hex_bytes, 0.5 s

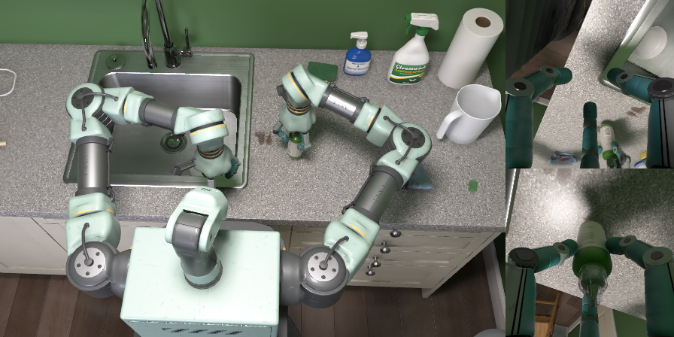R 96 1158 731, 0 100 0, 100 0 -4, 36, tips 0 -24 146, 25 14 146, -22 13 146. L -113 1099 575, 0 100 0, -81 0 58, 46, tips 0 31 147, 27 -15 146, -27 -15 146. Camera 2169, -2 88 48, 100 2 0

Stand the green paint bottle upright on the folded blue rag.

8007FC7BD800800800D9A800800800800800800800800800800800800800800800ACA800800800800800800800800800
